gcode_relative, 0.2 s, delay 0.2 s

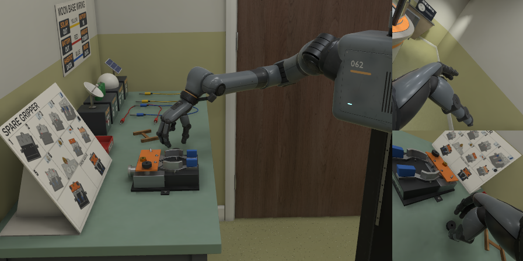R 375 -548 864, 0 0 -100, 97 -26 0, 40, tips 17 19 124, 26 75 125, 6 75 125, -13 40 66. L 446 285 1121, 71 -68 -21, -69 -73 3, 96, tips 17 13 122, 29 -106 123, 6 -107 125, -18 -107 121. Camera 1203 530 1396, -61 -72 -34, -76 65 -2

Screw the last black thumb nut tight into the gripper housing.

T1 G91 G1 X0.2 Y0.3 Z-9.4 A0.0 B0.0 C0.0 S39.1
